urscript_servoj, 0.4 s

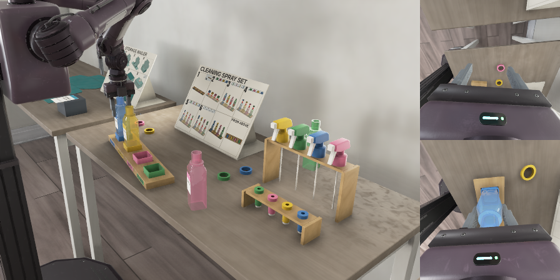R joints 113 -11 -124 97 -50 18 -62, 380 87 134, 0 -1 -100, 98 -18 0, 50. L joints 123 59 -126 100 -80 14 27, 477 347 236, 0 0 -100, 98 -17 0, 80. Torso joints 779. Base. Camera -292 -1340 679, 57 72 -40, 79 -62 0
servoj([1.9761, -0.1907, -2.1630, 1.6857, -0.8677, 0.3220, -1.0865]) # right
rq_move(140) # right
servoj([2.1423, 1.0333, -2.1927, 1.7503, -1.3999, 0.2504, 0.4765]) # left
rq_move(69) # left
set_torso([0.779])
set_base([0.000, 0.000, 0.0000])

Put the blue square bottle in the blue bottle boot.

servoj([1.9461, -0.1799, -2.1472, 1.6780, -0.8978, 0.2976, -1.1052]) # right
rq_move(163) # right
servoj([2.1430, 1.0342, -2.1926, 1.7512, -1.4003, 0.2503, 0.4764]) # left
set_base([0.000, 0.000, 0.0002])
